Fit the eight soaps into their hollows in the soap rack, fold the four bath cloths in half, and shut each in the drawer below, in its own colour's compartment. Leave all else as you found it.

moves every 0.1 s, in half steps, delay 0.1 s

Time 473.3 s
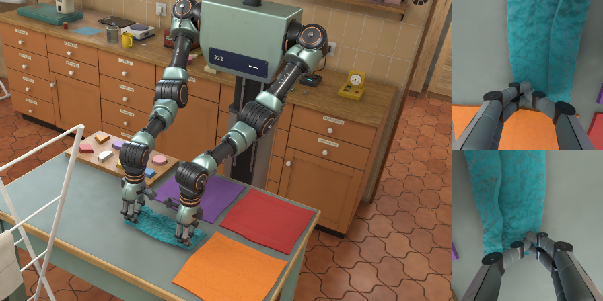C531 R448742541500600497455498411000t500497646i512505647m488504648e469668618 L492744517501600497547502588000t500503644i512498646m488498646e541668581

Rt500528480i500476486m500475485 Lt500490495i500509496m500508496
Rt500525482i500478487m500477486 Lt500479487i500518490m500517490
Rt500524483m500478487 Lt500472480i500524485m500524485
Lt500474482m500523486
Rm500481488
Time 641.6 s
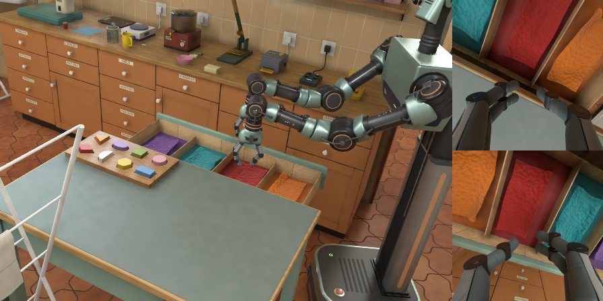C531 R543732671495600499400495502029t500476645i512522647m488522646e624687681 L540734619495600498600505496028t500524646i512478646m488478646e621687604

B506488512
B502495507
B503494511
B507486523
B511477537
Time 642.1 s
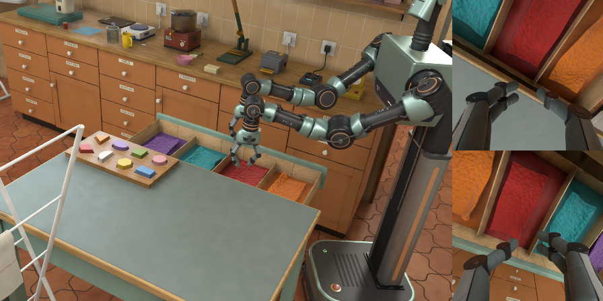C531 R538731669495600499400495495029t500476645i512522647m488522646e618687684 L537733617495600498600505503028t500524646i512478646m488478646e620687607

B515469548
B518464558
B521459567
B522457571
B523456573
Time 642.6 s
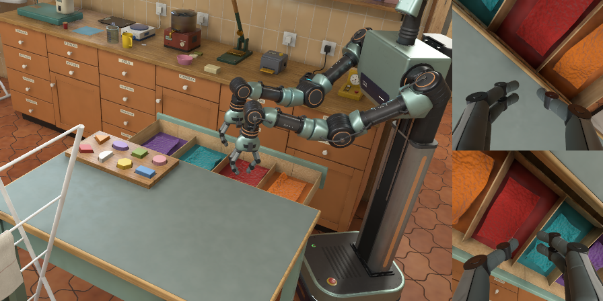C531 R526732654496600497403495476029t500476645i512522647m488522646e602687684 L536733603495600497597505522028t500524646i512478646m488478646e619687609

B524456574
B523457572
B521460566
B518465558
B515471548
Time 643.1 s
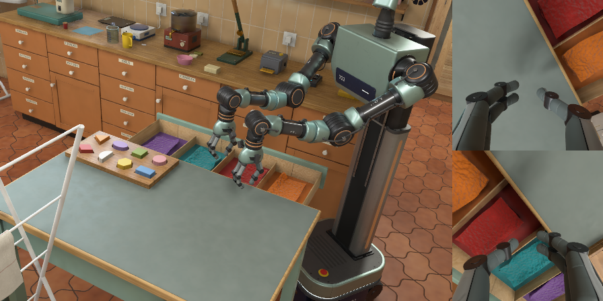C531 R516732630497600496413495451029t500476645i512522647m488522646e581687679 L539734584497600496588505548028t500524646i512478646m488478646e618687612

B511478537
B507485525
B502493511
B500495508
B499489518
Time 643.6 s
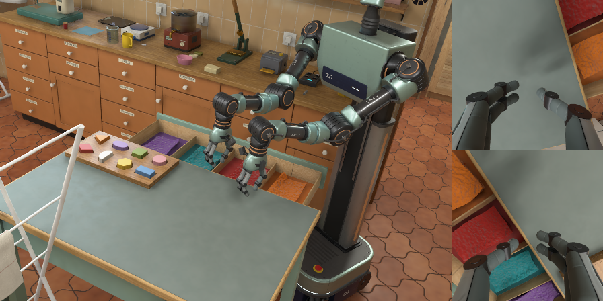C531 R514732619497600496420495441029t500476645i512522647m488522646e573687676 L542734575497600496581505558028t500524646i512478646m488478646e617687613

B499478533
B499468546
B500461557
B500456565
B500454569
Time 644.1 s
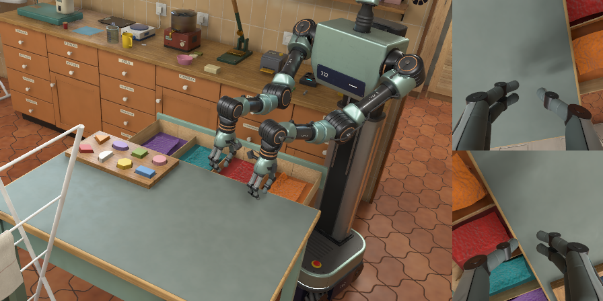C531 R518732610497600496429495430029t500476645i512522647m488522646e568687674 L552734571497600495572505569028t500524646i512478646m488478646e620687619

B500453571
B500455569
B500460561
B500466552
B499474540
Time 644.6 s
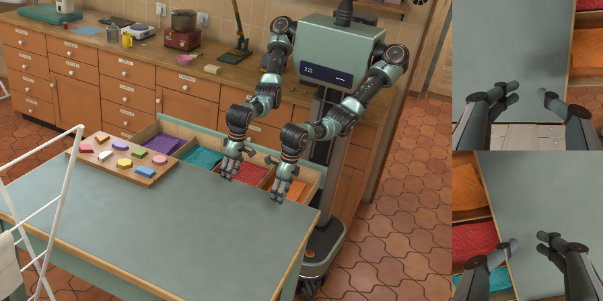C531 R527732596499600495449495414029t500476645i512522647m488522646e559687671 L570733567499600495553505585028t500524646i512478646m488478646e624687630

B499484525
hold
hold
hold
hold
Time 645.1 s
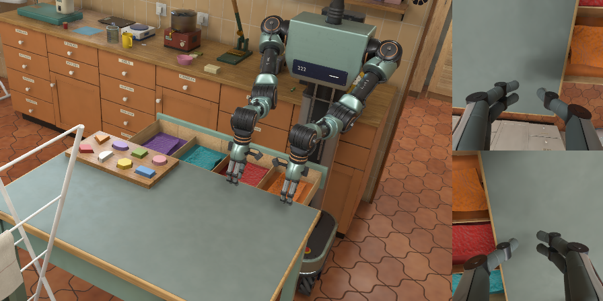C531 R531732592499600495456495410029t500476645i512522647m488522646e557687669 L576733567499600495545505589028t500524646i512478646m488478646e625687634

hold
hold
R501494503 L501494503
R501480503e497478497 L502480501e499478496
R502462501e497460497 L502464501e499460496
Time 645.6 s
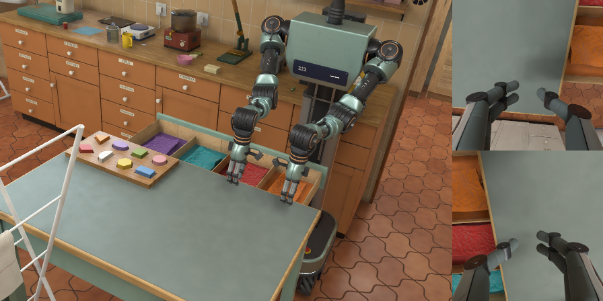C531 R531732592499600495456495410029t500476645i512522647m488522646e557687669 L576733567499600495546505589028t500524646i512478646m488478646e625687634

R501450503e497452497 L503450503e499452496
R502448505e497454497 L502446505e499454496
R501452503e497454497 L501450503e499454496
R502458501e497454497 L499458502e499454496
R501468503e496456499 L502468501e501456496
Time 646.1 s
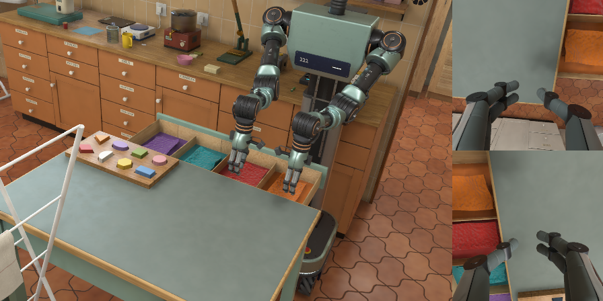C531 R531720592499600495456495410029t500476645i512522647m488522646e557676669 L577721567499600495546505589028t500524646i512478646m488478646e625676634

R501484503e496470499 Le501470496
hold
hold
R499496502
hold
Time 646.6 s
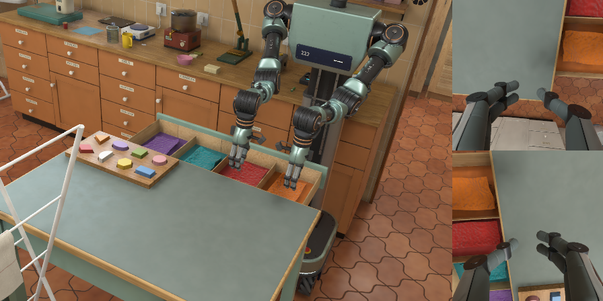C531 R531716592499600495456495410029t500476645i512522647m488522646e557671669 L577718566499600495546505589028t500524646i512478646m488478646e625670634

R501496504t500503500i500496499m500497500
R498498512500496500500t500505500i500494499m500495500 L501496504
R492502523500490500500i500494500
R488508534499486502500t500505500i500495500m500495500
R482510545499480502500t500505500i500496500m500495500
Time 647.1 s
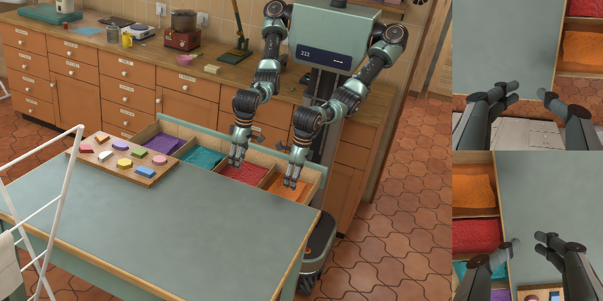C531 R530716593499600495458495409022t500480645i512519646m488519647e557673671 L576717567499600495546505589028t500524646i512478646m488478646e625671634

R478512556499474502500t500505500i500495500m500495500
R472514566501470503500t500505500i500495500m500495500
R471518575501466504500t500505500i500495500m500495500
R472520584499464504500t500505499i500496499m500496499
R488520587499464504500t500502500i500498500m500498500
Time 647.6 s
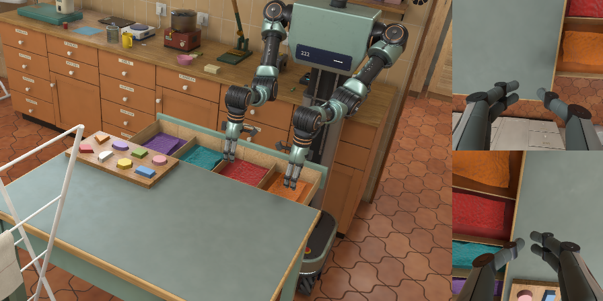C531 R523720609498600494484494402007t500487645i512511647m488512647e557685683 L576717567499600495546505589028t500524646i512478646m488478646e625670634

R506522591501464504500t500506497i500495498m500495498
R514522592501466504500t500500501i500500501m500500501
R512522591501466504500t500499501
R513522589498466506500i500502501m500502501
R515522588498466506500
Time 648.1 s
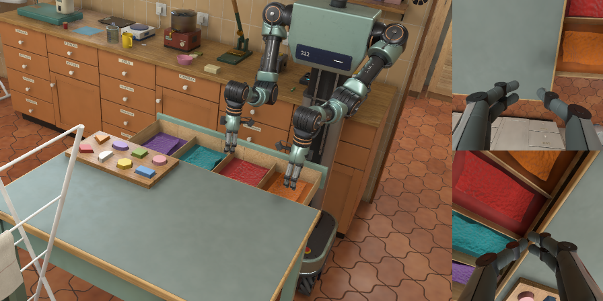C531 R523726634496600492518492402001t500491645i512509647m488509647e561697705 L576717567499600495546505589028t500524646i512478646m488478646e625670634

R521524590501466504500
R525524590501466504500
R531524590500468506500
R539522586500468506500
R538518584501468504500
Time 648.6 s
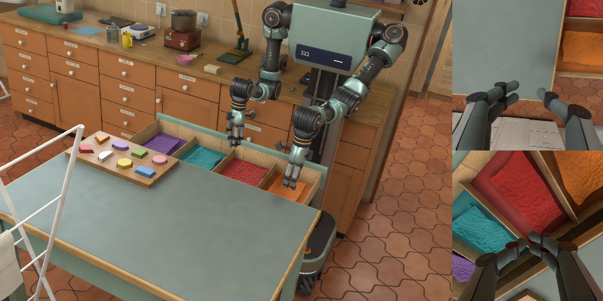C531 R529733658494599489548493413002t500490646i512509647m488510647e569702731 L576717567499600495546505589028t500524646i512478646m488478646e625670634

R537516586501468504500
R537518586500468506500
R541520587498468506500
R542520585498470506500
R542520583500470506500
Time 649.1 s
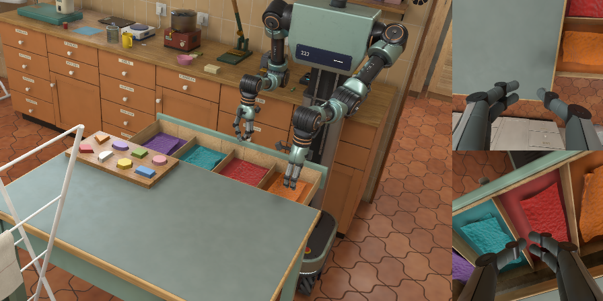C531 R538738678493599486571495429003t500490646i512509647m488510647e581697759 L576717567499600495546505589028t500524646i512478646m488478646e625670634

R542520583500470506500
R543520581499474508500
R541530576497478508500
R538542571495482507500
R530556553492490506500 L502498501
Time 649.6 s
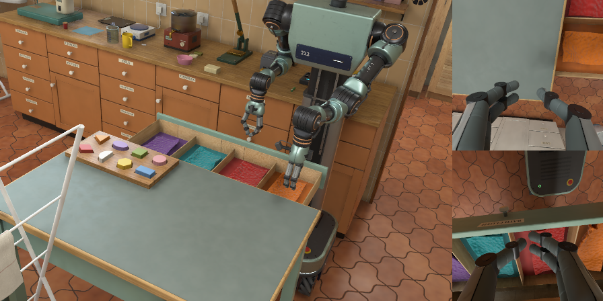C531 R551745703491598483588500453003t500490646i512509647m488510647e594678783 L576717567499600495546505589028t500524646i512478646m488478646e625670634

R523566538490498505500
R512564519490500505500
R504556506492500506500
R502544501492500504500
R502528501495500502500
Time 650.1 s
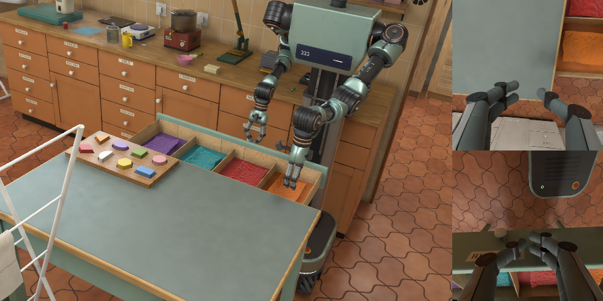C531 R555762711487596474590501457003t500490646i512509647m488510647e597670789 L576717567499600495546505589028t500524646i512478646m488478646e625670634

R501514503
R501504503
hold
hold
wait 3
R501500498
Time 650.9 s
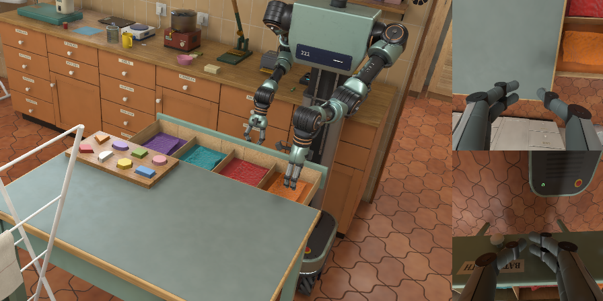C531 R555766711486595472590501457003t500490646i512509647m488510647e596671788 L576717567499600495546505589028t500524646i512478646m488478646e625670634

hold
hold
hold
R501498498497500501500
R498496493
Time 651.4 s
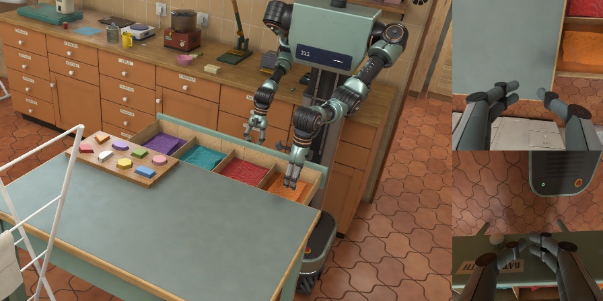C531 R555766711486595472590501457003t500490646i512509647m488510647e596672788 L576717567499600495546505589028t500524646i512478646m488478646e625670634

R496498488
R493498485497500501500
R490500480
R487500476497500501500
R485500471495500502500
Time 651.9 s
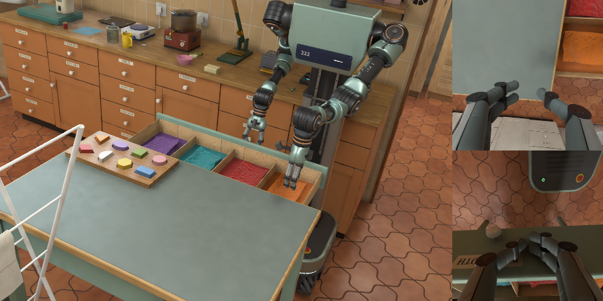C531 R554766707485595471590501457002t500490646i512509647m488509646e595674786 L576717567499600495546505589028t500524646i512478646m488478646e625670634

R478498456492500504500
R474498448492500504500
R471498445492502504500
R468498442492502504500
R468498442492500506500
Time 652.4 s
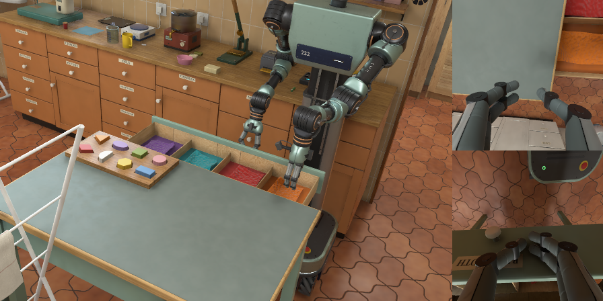C531 R548767697483593466590501456002t500490646i512509647m488509646e592680781 L577717567499600495546505589028t500524646i512478646m488478646e625670634

R467498439492500506500
R467498439492500504500m500500501
R467498437492500506500
R469498438492500506500
R470496440492500504500
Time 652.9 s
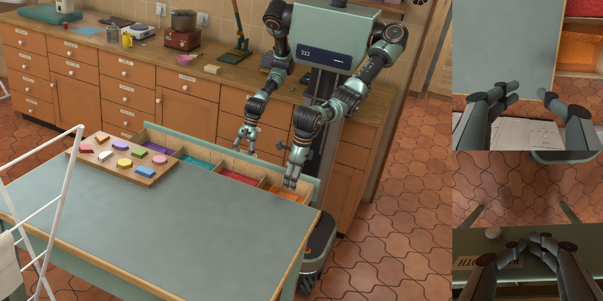C531 R541767682480590461590501457003t500490646i512509647m488510646e587689772 L577717567499600495546505589028t500524646i512478646m488478646e625670634

R470496440492502504500
R468498440492502506500
R468498440490500505500
R467498437490500505500m500501501
R467498437492500506500
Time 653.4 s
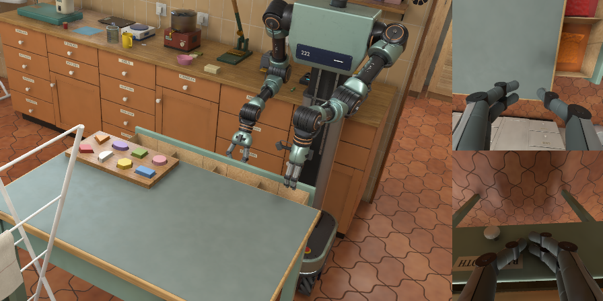C531 R533767667477587455590501457002t500490646i512509647m488509646e582695762 L577717567499600495546505589028t500524646i512478646m488478646e625670634

R468498435492500504500
R469498438492500504500
R470498440492502506500m500502501
R469498438492502506500m500503501
R468498440492500504500
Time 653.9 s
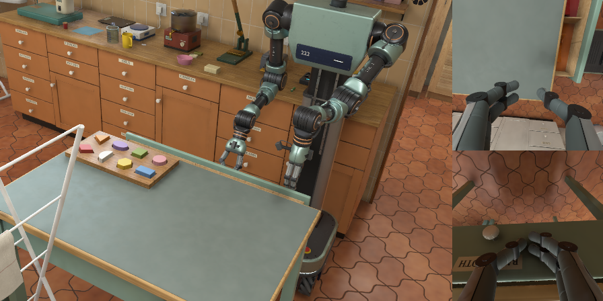C531 R526768653475583451590502456002t500490646i512509647m488508646e576700751 L577717567499600495546505589028t500524646i512478646m488478646e625670634

R467498439492500504500
R470498440492500504500m500504502
R473496446492500504500
R475496451492500504500
R478496454m500505503
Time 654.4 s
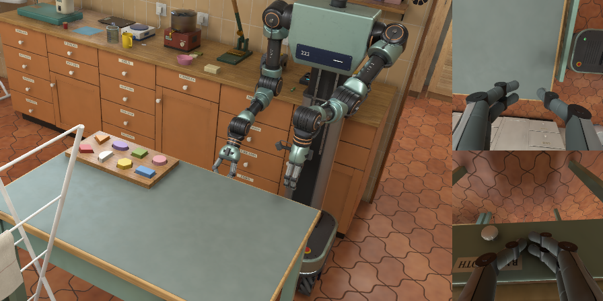C531 R519768639473580446590501457002t500490646i512509647m488508646e570702739 L576717567499600495546505589028t500524646i512478646m488478646e625670634

R480494461495500502500
R482494466495500502500m500506503
R486496469495502502500
R487496472m500506503
R490494480497500503500
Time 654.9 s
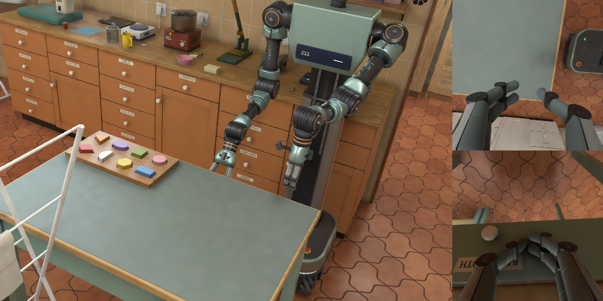C531 R515768630471577443590501456002t500490646i512509647m488508646e566703732 L576717567499600495546505589028t500524646i512478646m488478646e625670634

R493494485m500507503
R494494487
hold
Rm500508503
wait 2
R498496493
R497496490
R496496488m500509503
